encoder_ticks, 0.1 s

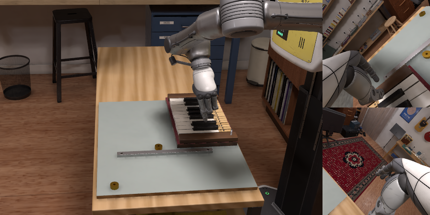R joints 78 74 -29 95 -101 101 -147, 595 -317 502, 0 0 -100, 100 0 0, 104, tips 9 -10 133, 25 112 135, 7 113 135, -11 113 131. L joints 99 21 -107 95 -85 97 -19, 465 54 111, -15 8 -99, -26 -97 -4, 9, tips 16 -32 134, 17 -68 135, 7 -46 77, -11 -43 71. Torso joints 796. Camera 1038 1061 810, -33 -79 -51, -93 37 3
2931,2895,1717,3123,894,3192,380,104,9,-10,133,25,112,135,7,113,135,-11,113,131,3172,2290,836,3129,1078,3146,1836,9,16,-32,134,17,-68,135,7,-46,77,-11,-43,71,796

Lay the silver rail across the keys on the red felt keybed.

2930,2897,1718,3124,895,3191,380,104,9,-10,133,25,112,135,7,113,135,-11,113,131,3173,2291,835,3127,1076,3146,1834,7,16,-33,134,17,-68,135,7,-47,78,-11,-43,71,796
